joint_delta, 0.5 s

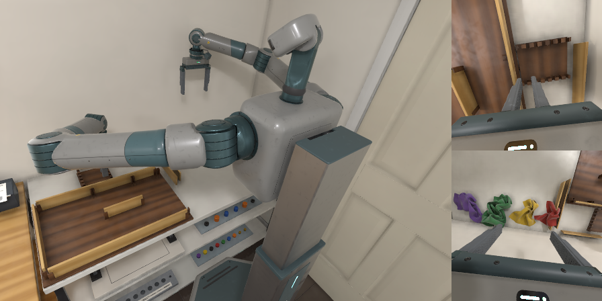R joints 99 16 -85 68 -85 100 -127, 718 -80 371, 0 0 -100, 0 100 0, 128. L joints 72 57 -89 89 78 -73 -56, 630 429 79, 6 0 -100, 100 0 6, 25. Torso joints 802. Base. Camera -352 576 855, 63 -55 -56, -59 -80 12

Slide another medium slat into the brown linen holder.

R503499501498502503500500 L512412509430427569539504 T496 B500500500
